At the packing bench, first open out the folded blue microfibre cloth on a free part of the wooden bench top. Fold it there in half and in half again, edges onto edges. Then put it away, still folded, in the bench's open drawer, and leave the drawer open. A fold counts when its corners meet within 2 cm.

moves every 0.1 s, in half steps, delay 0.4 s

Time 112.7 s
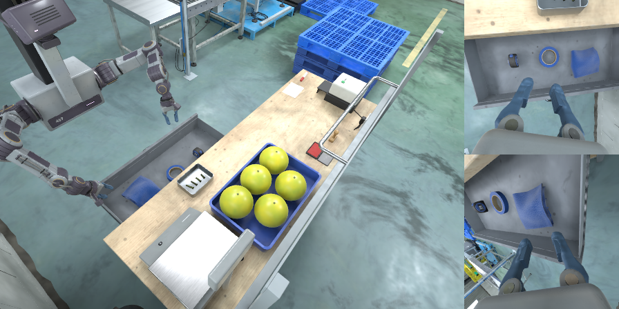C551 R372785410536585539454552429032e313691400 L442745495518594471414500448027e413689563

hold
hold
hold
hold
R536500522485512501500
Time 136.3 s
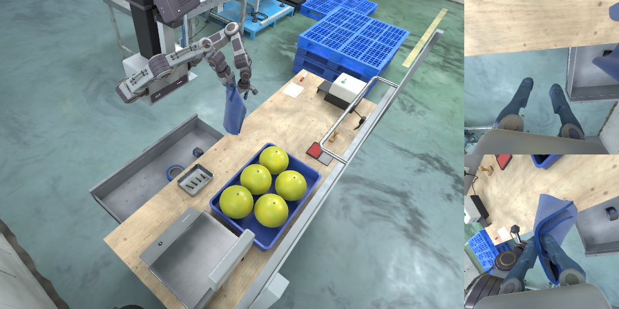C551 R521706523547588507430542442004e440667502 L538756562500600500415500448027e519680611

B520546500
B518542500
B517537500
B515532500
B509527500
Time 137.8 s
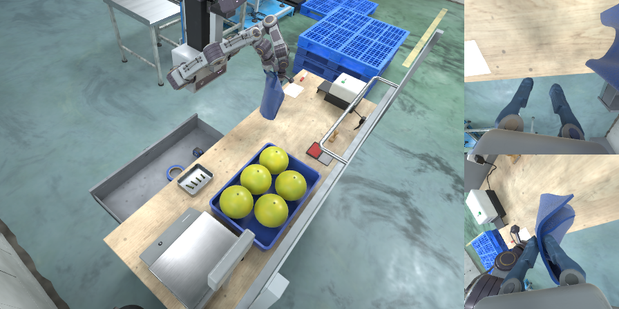C551 R572706553547588508430542442004e492667532 L590756592500600500415500448027e571680640

hold
hold
hold
hold
hold
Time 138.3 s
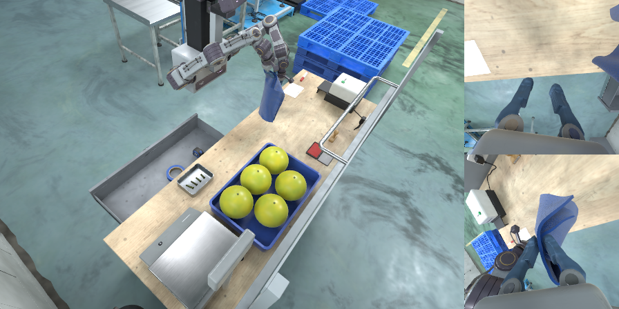C551 R572706553547588508430542442004e492667532 L590756591500600500415500448027e571680640

hold
hold
hold
hold
hold
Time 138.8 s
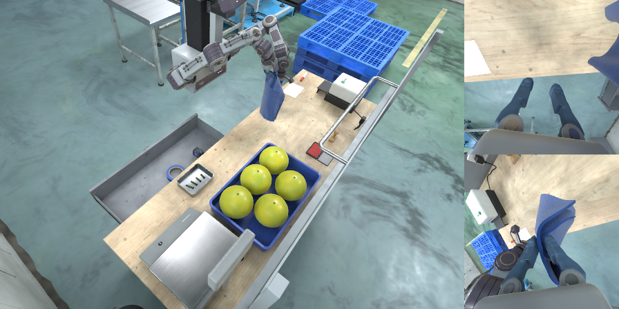C551 R572706553547588508430542442004e492667532 L590756592500600500415500448027e571680640

hold
hold
hold
hold
hold
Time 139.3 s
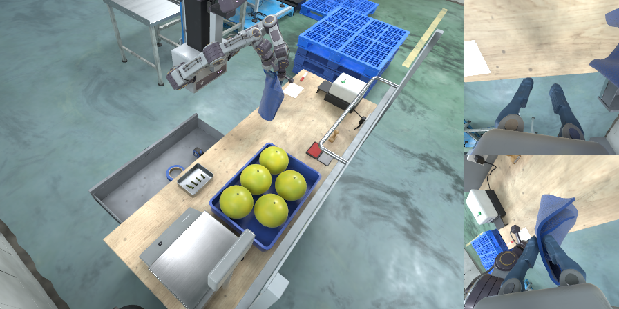C551 R572706553547588508430542442004e492667532 L590756592500600500415500448027e571680640

hold
hold
hold
hold
hold
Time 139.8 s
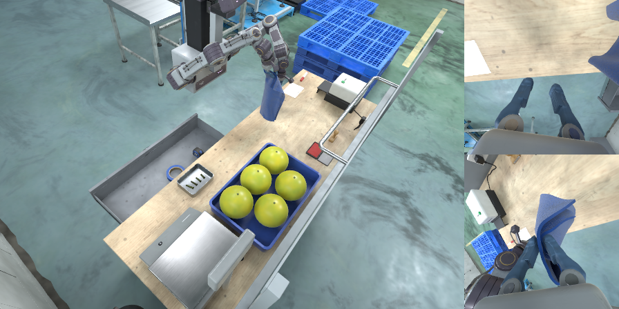C551 R572706553547588508430542442004e492667532 L590756592500600500415500448027e571680640

hold
hold
hold
hold
hold
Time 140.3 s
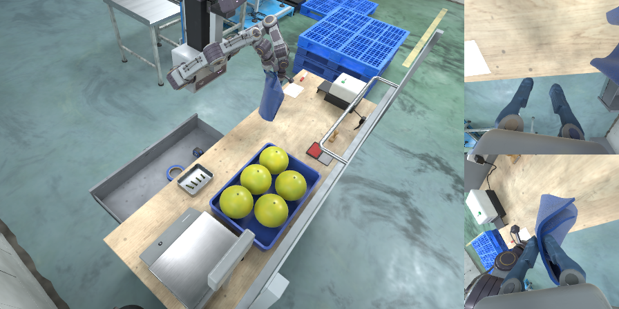C551 R572706553547588508430542442004e492667532 L590756592500600500415500448027e571680640

hold
hold
hold
hold
hold
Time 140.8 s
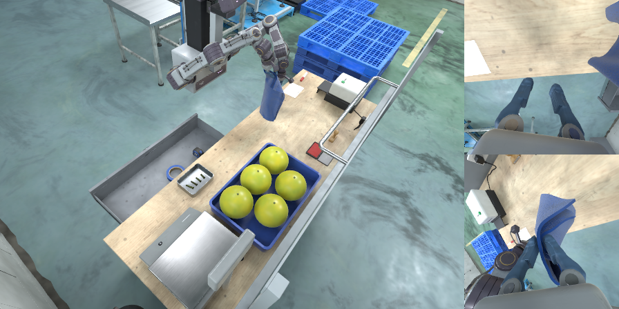C551 R572706553547588508430542442004e492667532 L590756592500600500415500448027e571680640

hold
hold
hold
hold
hold
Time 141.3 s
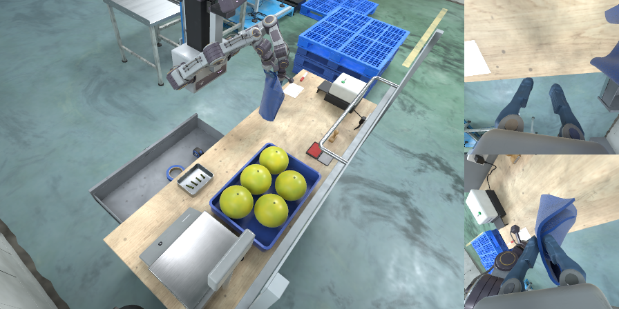C551 R572706553547588508430542442004e492667532 L590756592500600500415500448027e571680640

hold
R479524473503500496500
R460546444504500495500
R446562425505498493500
R443566424508498494500
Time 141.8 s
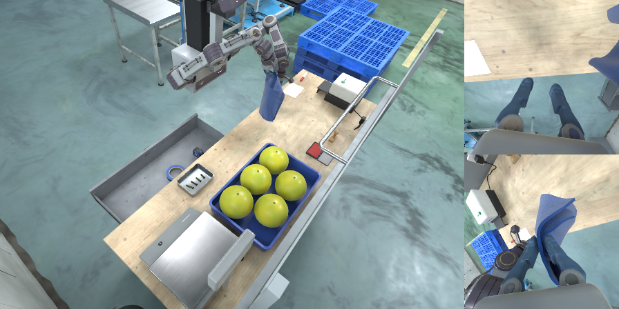C551 R572706553547588508430542442004e492667532 L590756592500600500415500448027e571680640

R443568428508496494500
R445568432506496495500
R446568434506496495500
R449568436507494496500
R451570440510492497500
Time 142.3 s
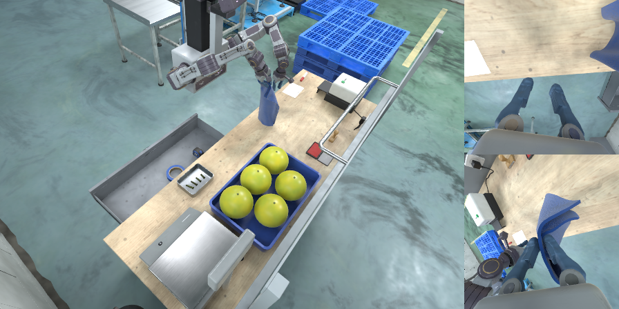C551 R564716541551586510433547443004e486670510 L590756591500600500415500448027e571680640

R453570443510490497500
R453570443510490497500
R454570445509488500500
R454572445509488500500
R455572447507488501500e446556469
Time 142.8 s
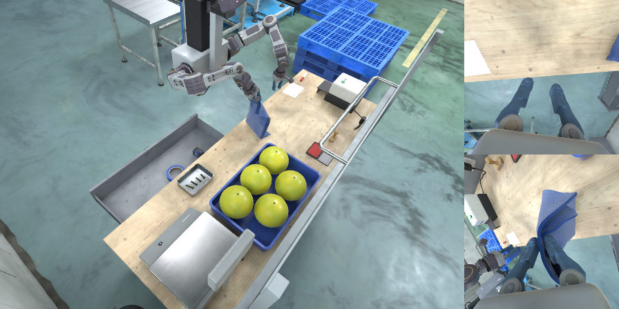C551 R552731526554583517437553443004e472681489 L590756591500600500415500448027e571680640

R454576445506488504500e449554475
R454578445505488504500
R453582443505488504500
R454584445504488503500
R454584445504488503500
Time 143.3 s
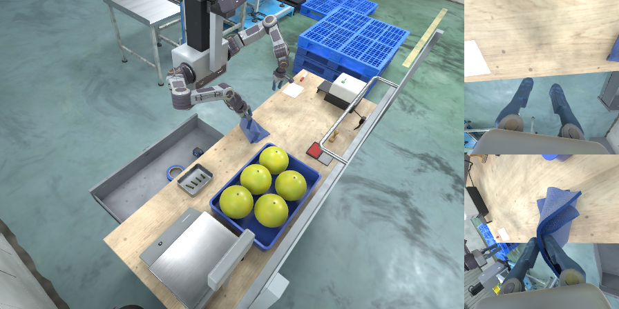C551 R542748514552581528443557441004e458693479 L590756591500600500415500448027e571680640

R455582447502488504500
R458576449502492504500
R461570455502494504500
R466562459
R469554462
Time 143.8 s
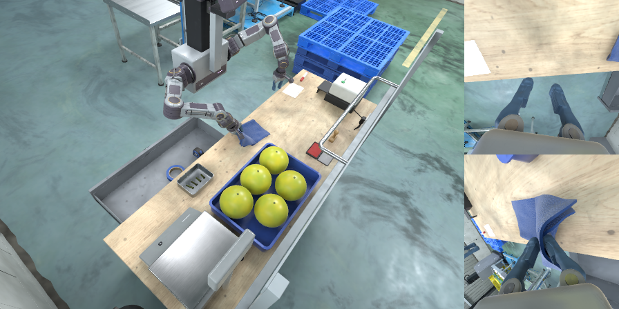C551 R531767501547581536447558438004e449703476 L590756592500600500415500448027e571680640

R474546466
R476538472
R484526481
hold
hold
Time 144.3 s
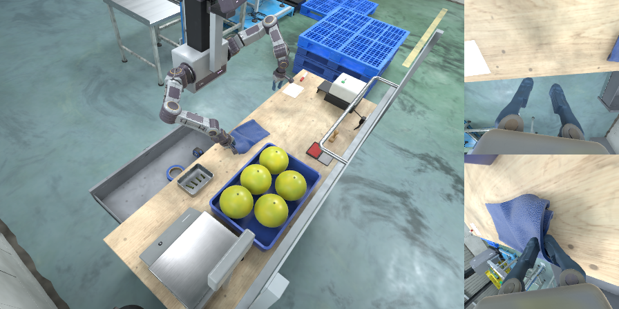C551 R522782491543581539449558437004e446709475 L590756592500600500415500448027e571680640

hold
hold
R510478497501508488500
R518458495503516480500
R523442493506520472500
R524440494508520471500
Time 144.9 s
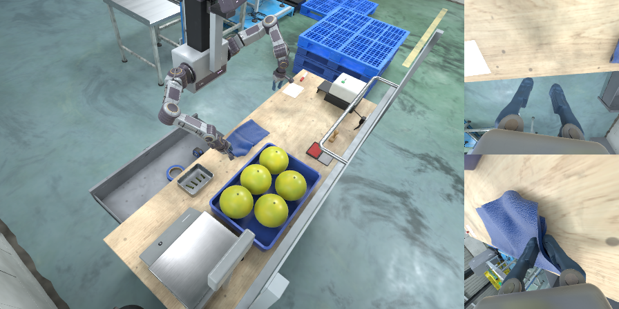C551 R519788487543581539448558437004e444711475 L590756592500600500415500448027e571680640

R526440493509522469500
R524444494508522471500
R516462496505514479500
R508480498
R502494499
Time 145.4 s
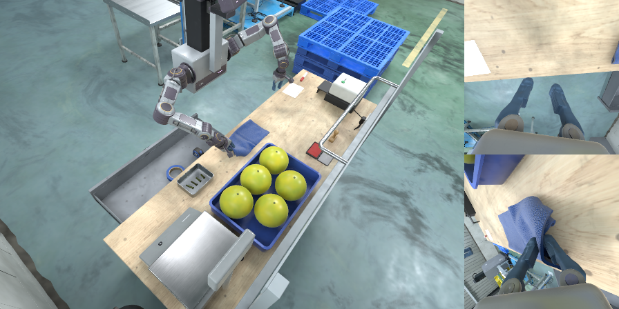C551 R523779486558573535450566444004e437711476 L590756591500600500415500448027e571680640

hold
hold
hold
hold
hold
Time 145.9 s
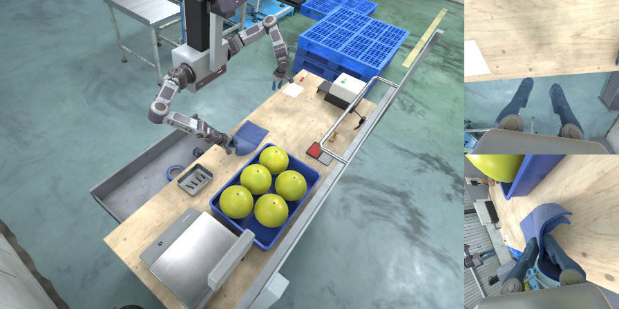C551 R526771485571564531455574451004e432711476 L590756592500600500415500448027e571680640

hold
R500500500502502499500
hold
hold
R500500500500500500500
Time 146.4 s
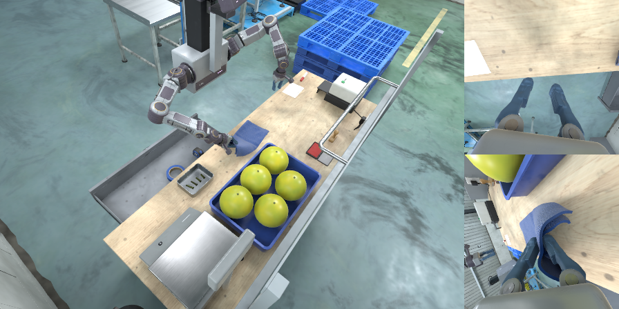C551 R526771485571564531455574451004e432711476 L590756592500600500415500448027e571680640

hold
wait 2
R493522504499498498500
R483540506498498496500
R476544510498498496500
R472534512497498499500
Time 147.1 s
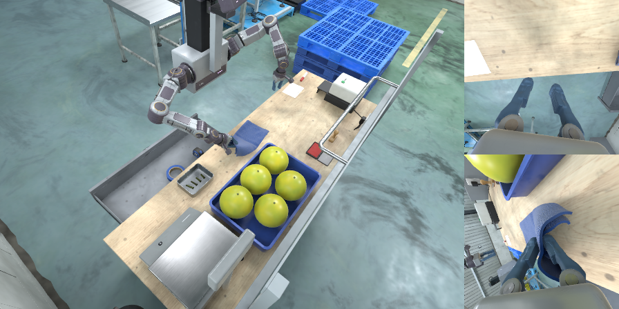C551 R526771485571564531454574451004e432711476 L590756592500600500415500448027e571680640

R471528513499496503500
R466524513501494506500e486512503
R460530514506484515500
R458536515507472523500
R467538510507468528500
